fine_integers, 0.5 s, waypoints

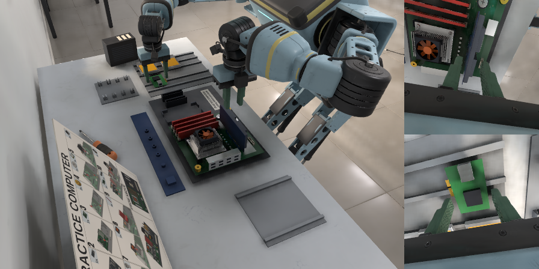R 528 -215 21, 0 0 -100, 100 0 0, 65. L 424 219 153, 0 -1 -100, -100 1 0, 31. Base. Camera 811 910 732, -29 -69 -66, -92 40 -2
52843,-21530,2074,-22171,-22209,0,6496,42437,21916,15332,22145,-22257,91,3078,0,0,0

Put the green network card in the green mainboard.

52901,-21606,1732,-22182,-22223,-29,6189,42434,21922,15323,22141,-22264,74,3078,0,0,0
